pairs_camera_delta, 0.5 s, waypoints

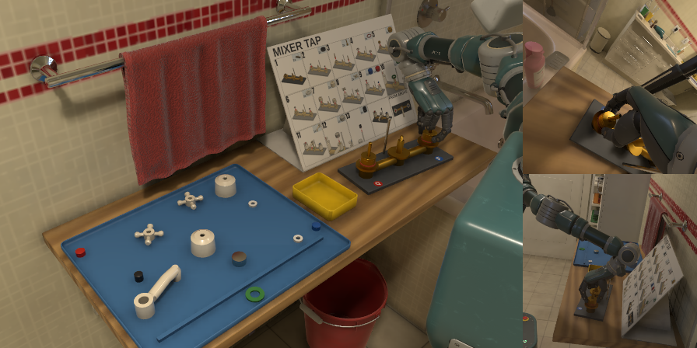R 415 -101 1257, 0 82 57, 56 47 -68, 26, tips 11 26 124, 24 66 125, 7 67 125, -10 43 56, -22 41 51. Base. Camera 698, 1 -82 -57

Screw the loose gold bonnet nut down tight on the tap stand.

position x=-2 y=+1 z=-1 rotation rx=-0.2 ry=+11.2 rz=+7.9 grip=-15 thumb thumb_x=+14 thumb_y=+32 thumb_z=-12 index index_x=-3 index_y=-17 index_z=-6 middle middle_x=-1 middle_y=-15 middle_z=-7 ring ring_x=+0 ring_y=+0 ring_z=+0 little little_x=+0 little_y=+0 little_z=+0 | base forward=+0 left=+0 turn_left=+0.1
